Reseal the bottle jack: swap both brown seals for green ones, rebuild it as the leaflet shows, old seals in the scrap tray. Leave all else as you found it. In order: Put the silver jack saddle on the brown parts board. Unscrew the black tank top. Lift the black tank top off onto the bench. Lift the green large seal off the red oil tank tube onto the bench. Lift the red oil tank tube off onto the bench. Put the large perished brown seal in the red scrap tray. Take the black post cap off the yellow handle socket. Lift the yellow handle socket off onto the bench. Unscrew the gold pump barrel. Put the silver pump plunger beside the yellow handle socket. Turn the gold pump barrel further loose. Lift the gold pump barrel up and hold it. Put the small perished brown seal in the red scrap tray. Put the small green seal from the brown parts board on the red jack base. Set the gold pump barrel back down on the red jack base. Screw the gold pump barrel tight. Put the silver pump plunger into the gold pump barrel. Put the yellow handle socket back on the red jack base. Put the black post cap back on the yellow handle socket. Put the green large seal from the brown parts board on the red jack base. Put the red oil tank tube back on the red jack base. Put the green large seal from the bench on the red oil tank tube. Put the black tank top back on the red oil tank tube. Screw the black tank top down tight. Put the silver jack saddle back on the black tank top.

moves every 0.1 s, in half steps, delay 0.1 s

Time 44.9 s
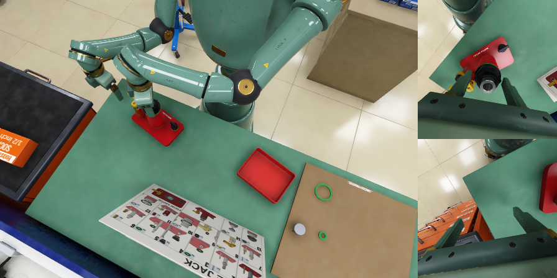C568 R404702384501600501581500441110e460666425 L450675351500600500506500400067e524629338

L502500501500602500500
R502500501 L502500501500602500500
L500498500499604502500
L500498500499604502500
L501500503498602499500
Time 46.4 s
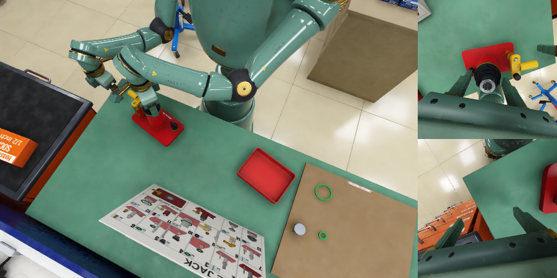C568 R404702384501600501581500441110e460665425 L457675351500600500461500592067e524636344

L500500500500582500500
L502500501500560500500
L502500501500532500500
hold
hold
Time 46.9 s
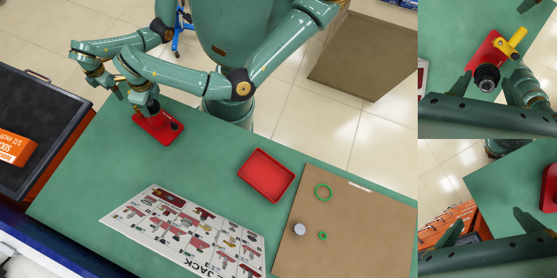C568 R404702384501600501581500441110e460665425 L457675349500600500525500597067e524637345

L500498500
hold
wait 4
L502498501500500500491
hold
hold
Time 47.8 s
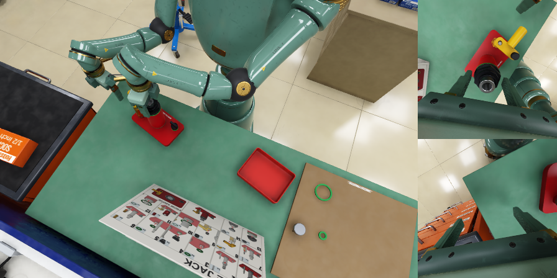C568 R404702384501600501581500441110e460665425 L457675349500600500525500597065e524637345

L500498500500500500491
hold
L499498502500500500491
hold
hold
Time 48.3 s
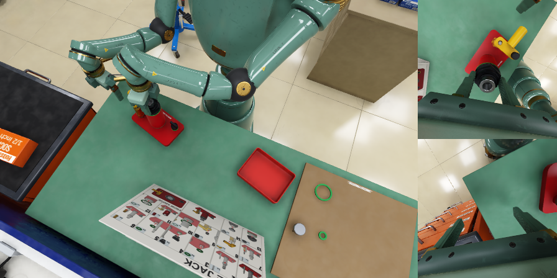C568 R404702384501600501581500441110e460665425 L457675349500600500525500597051e523637345

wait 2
L499498502500496500500
L501498503500492500500
L502496501500486500500
L502494501500484500500
L502494501500486500500
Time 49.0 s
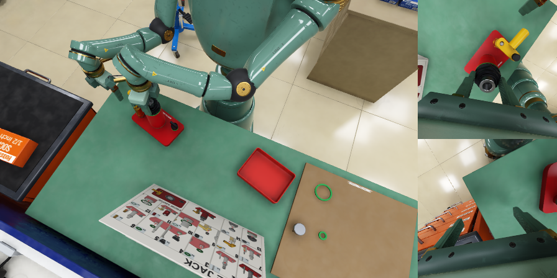C568 R404702383501600501581500441110e460665425 L457675349500600500518500598051e524637344

L501492503500488500500
hold
hold
hold
L501492503500486500500
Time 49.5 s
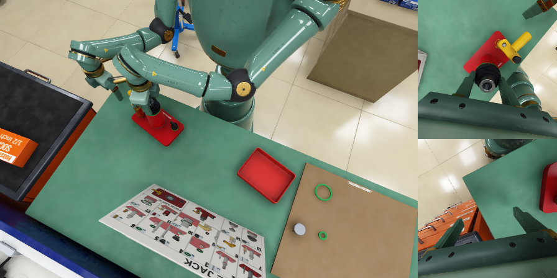C568 R404702383501600501581500441110e460665425 L457675350500600500511500599051e524636344

L502492501500470500500
L501492503500452500500e498498499
L501492503500440500500
L501492503500434500500
L501492503500432500500
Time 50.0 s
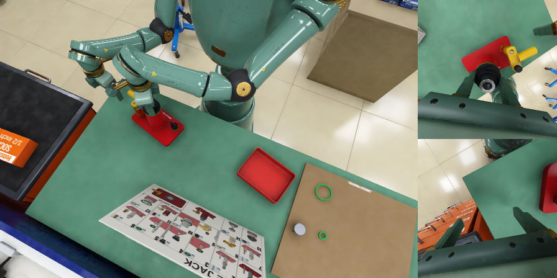C568 R404702383501600501581500441110e460666425 L457675351500600500474500597051e524636344

L501492503500432500500
L501492503500432500500
L501492503500432500500
L502492501500432500500e499494497
L502492501500432500500
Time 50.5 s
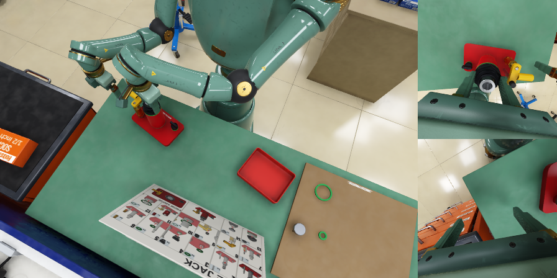C568 R404702383501600501581500441110e460666425 L456675353500600500423500563051e524634342

L502492501500432500500
L502492501500432500500
L499492502500432500500
L499492502500432500500
L501492503500432500500
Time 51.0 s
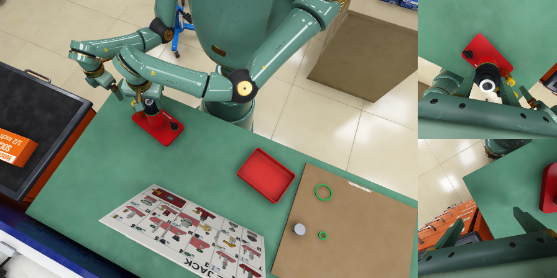C568 R404702383501600501581500441110e460665425 L454675354500600500400500507051e524633341

L501492503500432500500
L501492503500432500500e499496497
L501492503500432500500
L501492503500434500500
L501492503500446500500
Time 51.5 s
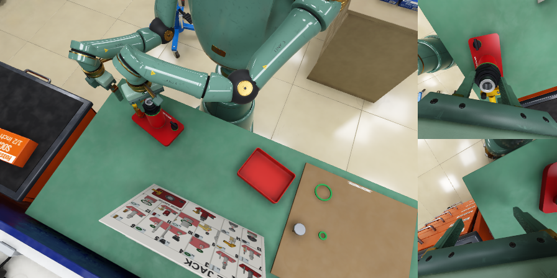C568 R404702383501600501581500441110e460666425 L451675354500600500415500448051e524632340

L501492503500460500500
L501492503500478500500
hold
hold
L501492503500486500500
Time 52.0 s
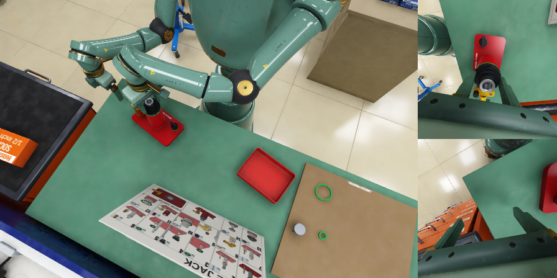C568 R404702383501600501581500441110e460666425 L451675353500600500430500428051e524631339

L502492501500470500500
L502492501500452500500
L502492501500438500500
L501492503500432500500
L501492503500432500500
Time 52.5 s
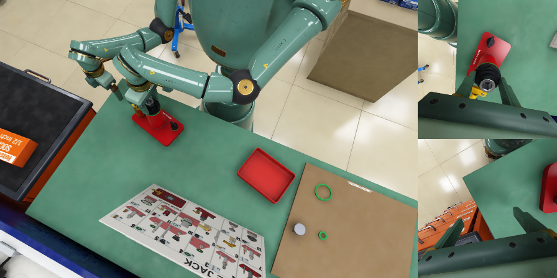C568 R404702383501600501581500441110e460666425 L450675352500600500462500408051e524630338

L501492503500430500500e499492497
L503492503500430500500
L503492503500430500500
L503492503500430500500
L503492503500430500500
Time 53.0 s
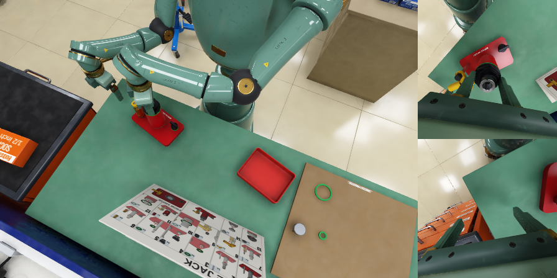C568 R404702383501600501581500441110e460665425 L450675350500600500524500403051e524628337

L503492503500432500500
L503492503500432500500
L503492503500430500500
L501492503500430500500e497492497
L501490503500430500500
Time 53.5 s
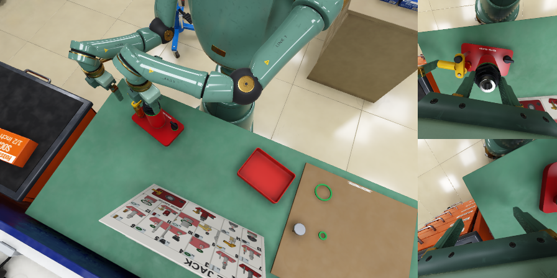C568 R404702383501600501581500441110e460665425 L451675348500600500577500436051e524625336

L501492503500430500500
L501492503500432500500
L501492503500432500500
L501492503500432500500
L501492503500444500500
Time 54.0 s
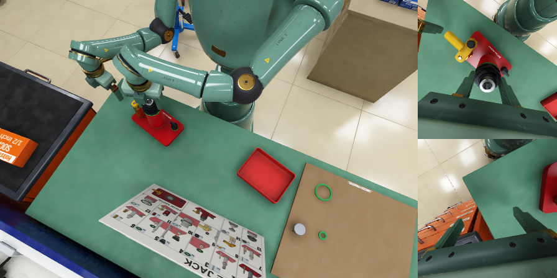C568 R404702383501600501581500441110e460666425 L453675347500600500600500493051e524623335

L501492503500460500500
L501492503500478500500
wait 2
L501490503
hold
L501488503
L501486503
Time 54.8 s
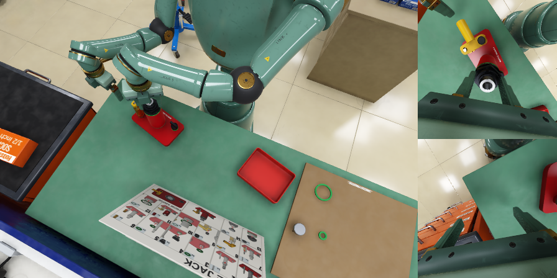C568 R404702383501600501581500441110e460666425 L454675347500600500598500518051e524621334

hold
hold
L501488503
L501492503
L501494503
L501496503
L501498503
hold
hold
L501498503500500500516
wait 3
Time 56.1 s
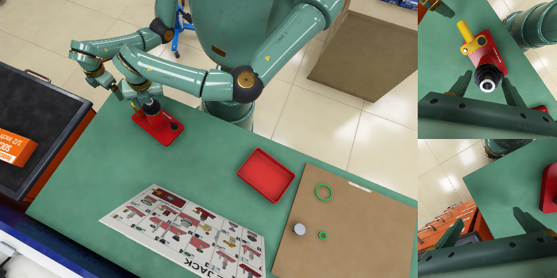C568 R404702384501600501581500441110e460666425 L453675347500600500598500518067e524621334

hold
hold
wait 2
L502498501500520500500
L502498501500544500500
L500498500500572500500e501516507
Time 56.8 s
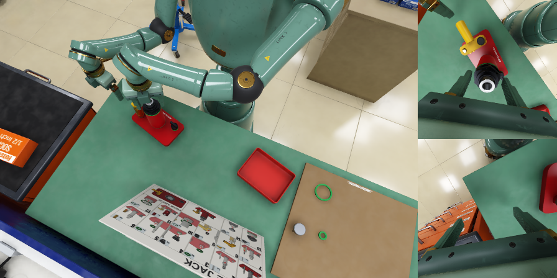C568 R404702384501600501581500441110e460666425 L453675347500600500599500513067e524621334

L500500500500592500500
L500498500500602500500
L502498501500604500500
L502498501500604500500
L501500503500602500500
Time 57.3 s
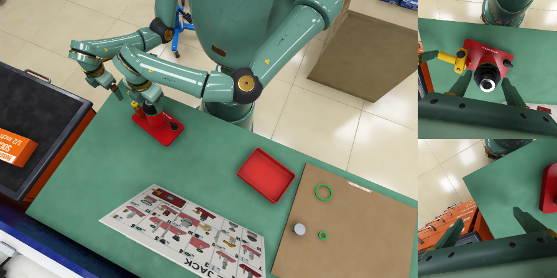C568 R404702384501600501581500441110e460666425 L451675348500600500579500438067e524625335

L499500502500602500500
L500500500500602500500e500516511
L500500500500604500500
L502500501500604500500
L502500501499602502500
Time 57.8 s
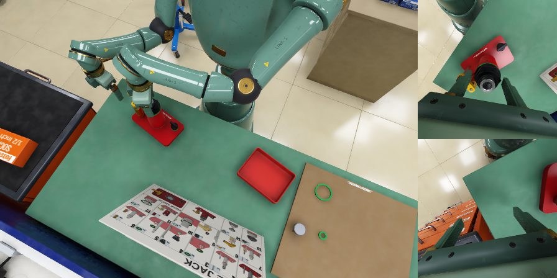C568 R404702384501600501581500441110e460665425 L450675351500600500497500400067e524628338

L502500501499602502500
L500500500498602499500
L500498500498602499500e497512512
L502498501500602500500
L501500503500604500500
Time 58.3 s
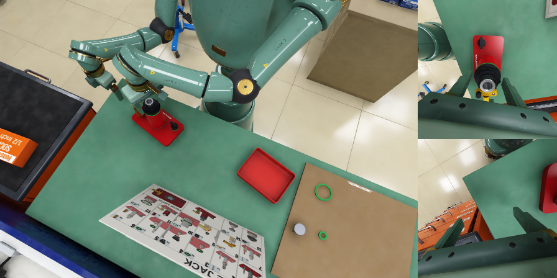C568 R404702384501600501581500441110e460665425 L451675353500600500418500443067e524631339

L500498500500604500500
L502498501500602500500
L502498501499602502500
L500500500499604502500
L500500500500604500500e497512512
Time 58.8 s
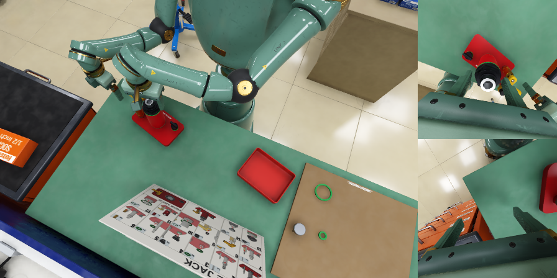C568 R404702384501600501581500441110e460665425 L455675354500600500405500532067e524633341

L499498502500602500500
L499500502500602500500
L500498500500604500500
L502500501500604500500
L502498501500600500500
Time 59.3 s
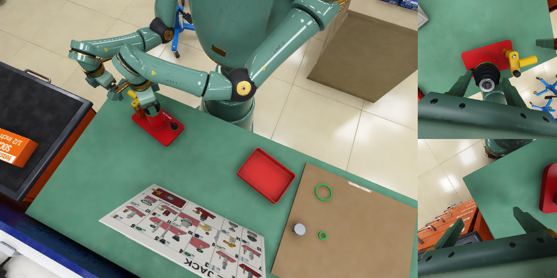C568 R404702384501600501581500441110e460665425 L457675351500600501470500595067e523635343

L500498500500582500500
L500498500500558500500e499508508
L500500500500532500500
hold
hold
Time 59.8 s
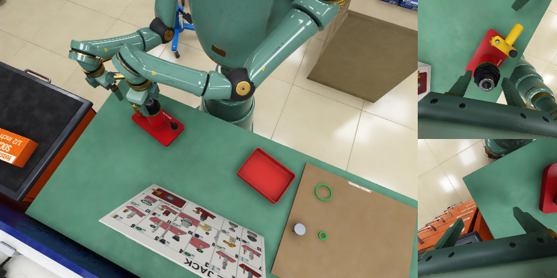C568 R404702384501600501581500441110e460666425 L457675349501600500533499594067e523637345

hold
L502498501499500502491
hold
L500500500500500500491
L500500500500498500491
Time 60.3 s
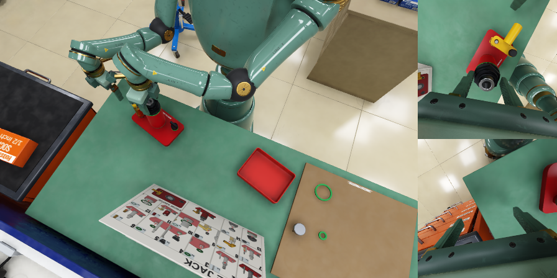C568 R404702384501600501581500441110e460666425 L457674349500600500534500594053e524637345

L499500502500500500491
L501500503500500500500
hold
L501500503500500500491
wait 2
L501498503500496500500
L501498503500492500500
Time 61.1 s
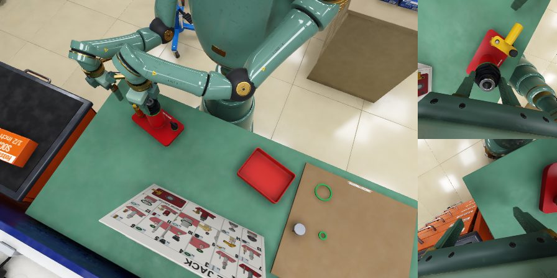C568 R404702383501600501581500441110e460666425 L456675349500600500533500594051e523637345

L501496503500486500500
L501494503500484500500
L501494503500484500500
L501492503500488500500
hold
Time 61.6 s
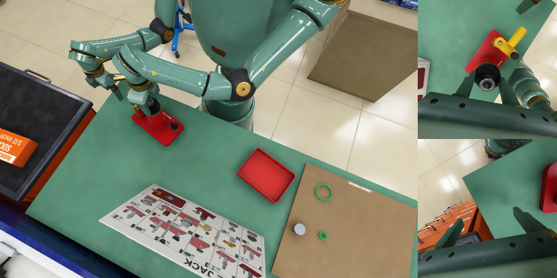C568 R404702383501600501581500441110e460666425 L457675349500600500523500597051e524637344

hold
L501492503500486500500
L501492503500470500500
L501492503500452500500
L501492503500442500500
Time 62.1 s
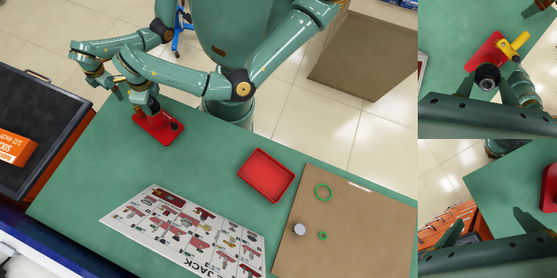C568 R404702383501600501581500441110e460666425 L457675350500600500510500599051e524636344

L501492503500436500500
L501492503500434500500
L501492503500432500500e499494497
L501492503500434500500
L501492503500434500500
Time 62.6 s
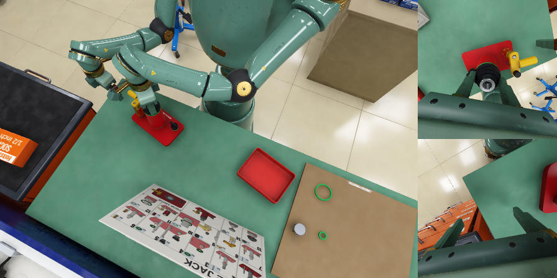C568 R404702383501600501581500441110e460666425 L457675352500600500455500589051e524635343

L501492503500434500500
L501492503500434500500
L501492503500434500500
L501492503500432500500
L501492503500436500500
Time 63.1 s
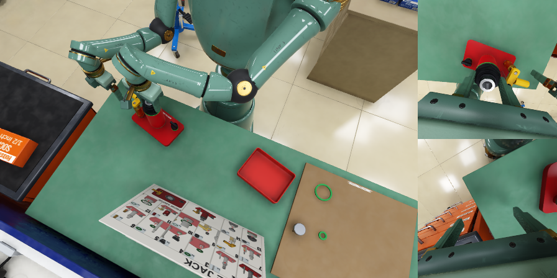C568 R404702383501600501581500441110e460666425 L455674353500600500412500548051e524633341

L501492503500448500500
L502492501500462500500e500498500
L502492501500478500500
hold
hold
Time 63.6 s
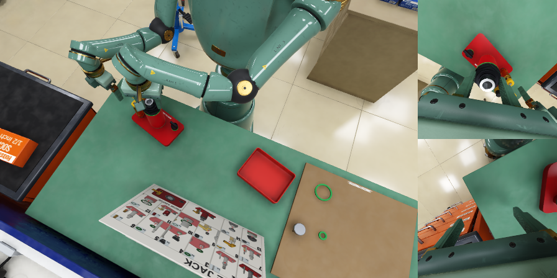C568 R404702383501600501581500441110e460665425 L454674354500600500400500508051e524632341

hold
L502490501
L502488501
hold
L502486501
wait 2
L502486501500486500500
L502486501500470500500
L502486501500454500500
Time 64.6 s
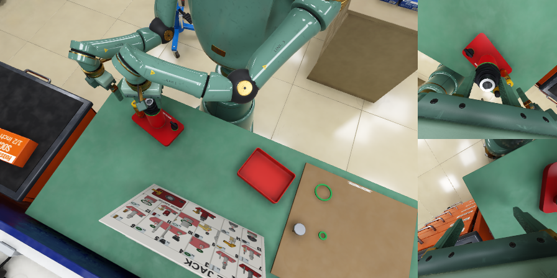C568 R404702383501600501581500441110e460665425 L453674354500600500400500501051e524632340

L502486501500442500500
L502486501500434500500
L502488501500432500500
L502488501500432500500
L501486503500432500500
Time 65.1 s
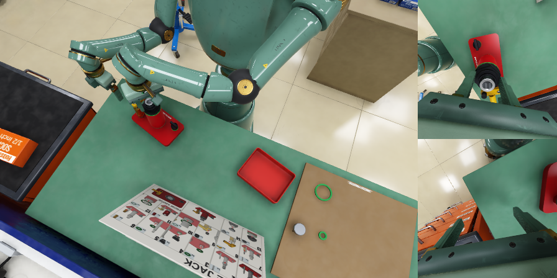C568 R404702383501600501581500441110e460665425 L452674354500600500414500449051e524630339

L501486503500432500500
L501486503500434500500e498492495
L501488503500434500500
L501488503500434500500
L501488503500432500500
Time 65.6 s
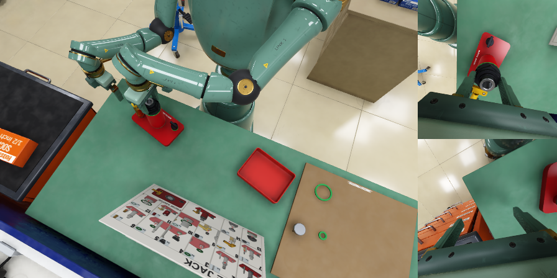C568 R404702383501600501581500441110e460666425 L450674352500600500459500409051e524629338

L501488503500434500500
L501488503500446500500
L501488503500462500500
L501488503500480500500
hold
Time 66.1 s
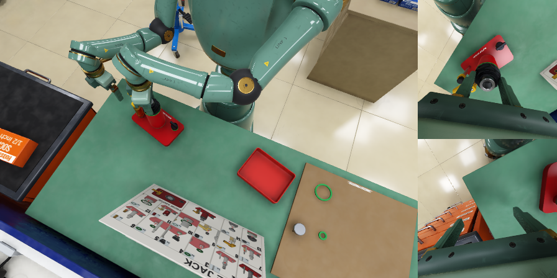C568 R404702383501600501581500441110e460666425 L450674350500600500505500400051e524626336

hold
L501488503500486500500
L501488503500470500500
L501486503500454500500
L503486503500442500500
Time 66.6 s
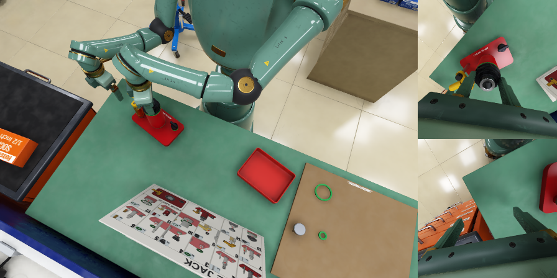C568 R404702383501600501581500441110e460666425 L450674350500600500520500402051e524626336

L503488503500434500500e500488496
L503488503500432500500
L503488503500432500500
L503488503500434500500
L503488503500434500500
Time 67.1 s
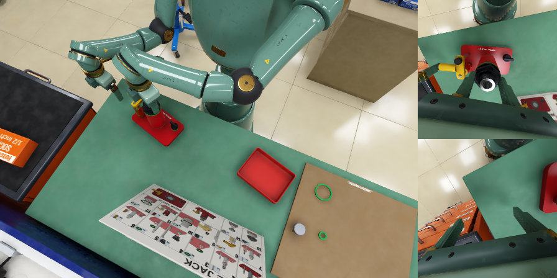C568 R404702383501600501581500441110e460665425 L450674348500600500572500430051e524623335

L503488503500432500500
L503488503500432500500
L503488503500432500500
L503488503500434500500e499488497
L503488503500436500500
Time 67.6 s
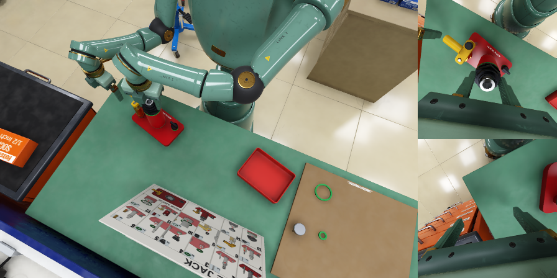C568 R404702383501600501581500441110e460666425 L452674347500600500599500484051e524620333

L503488503500446500500
L501488503500460500500
L501488503500480500500
hold
hold
